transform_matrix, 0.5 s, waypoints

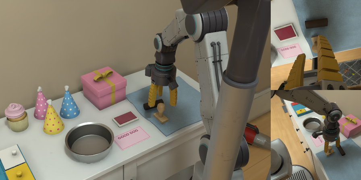R 431 -88 93, 0 0 -100, 0 -100 0, 67. Camera -308 535 810, 68 -46 -57, -56 -83 1
matrix: 1.000 0.000 0.000 0.431 0.000 -1.000 0.000 -0.088 0.000 0.000 -1.000 0.093; gripper: 0.067

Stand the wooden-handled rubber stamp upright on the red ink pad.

matrix: 1.000 0.000 -0.002 0.431 0.000 -1.000 0.000 -0.088 -0.002 0.000 -1.000 0.046; gripper: 0.028
